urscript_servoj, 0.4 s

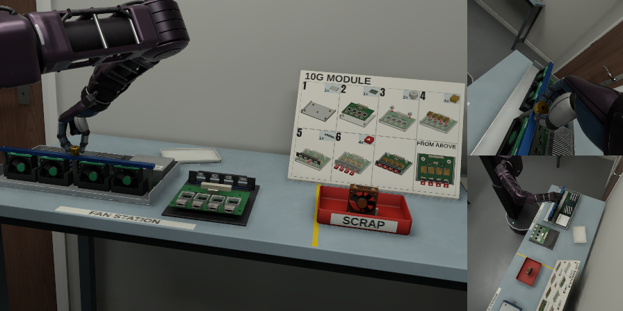R joints 101 42 -123 94 129 -36 -53, 500 -101 96, 0 -1 -100, 19 98 -1, 19, tips 12 22 104, 20 54 105, 5 54 104, -8 34 52, -17 33 47. Torso joints 706. Base. Camera -508 -592 447, 94 12 -31, 14 -99 5
servoj([1.7615, 0.7290, -2.1543, 1.6328, 2.2526, -0.6283, -0.9255])
rq_move(194)
set_thumb([0.012, 0.022, 0.104])
set_index([0.020, 0.054, 0.105])
set_middle([0.005, 0.054, 0.104])
set_ring([-0.008, 0.034, 0.052])
set_little([-0.017, 0.033, 0.047])
set_torso([0.706])
set_base([0.000, 0.000, 0.0000])

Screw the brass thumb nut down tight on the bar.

servoj([2.0454, 0.5895, -2.5961, 1.8511, 1.7772, -0.1392, 0.0792])
rq_move(240)
set_thumb([0.016, 0.046, 0.095])
set_index([0.017, 0.039, 0.100])
set_middle([0.004, 0.043, 0.099])
set_ring([-0.008, 0.034, 0.049])
set_little([-0.017, 0.033, 0.044])
set_torso([0.705])
set_base([0.000, 0.000, -0.0005])
